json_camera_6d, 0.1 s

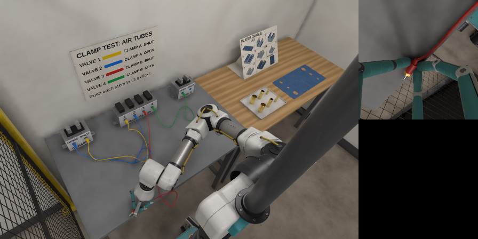R -188 412 1042, -29 75 60, 69 60 -41, 7, tips 0 -20 199, 3 2 199, -5 2 200. Base. Camera 1955, 8 -62 -78
{"arm": {"position": [-0.188, 0.412, 1.042], "rotation": [0.666, -0.295, 0.685, 0.688, 0.598, -0.411], "gripper": 0.007, "thumb": [0.000, -0.020, 0.199], "index": [0.003, 0.002, 0.199], "middle": [-0.005, 0.002, 0.200]}, "base": [0.000, 0.000, 0.000]}

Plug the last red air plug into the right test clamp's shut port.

{"arm": {"position": [-0.188, 0.410, 1.039], "rotation": [0.666, -0.296, 0.685, 0.688, 0.598, -0.411], "gripper": 0.012, "thumb": [0.000, -0.010, 0.196], "index": [-0.012, -0.006, 0.192], "middle": [0.011, -0.006, 0.193]}, "base": [0.000, 0.000, 0.000]}
